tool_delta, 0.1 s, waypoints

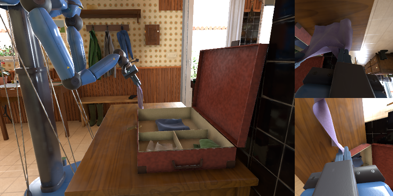R -64 173 1077, 51 85 15, 86 -51 -2, 6. L -83 178 1237, 51 86 -8, 24 -4 97, 2. Base. Camera 388, -1 24 97, 100 2 0

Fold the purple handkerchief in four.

R500455505500500500494 L543492503499499501504 B500500500
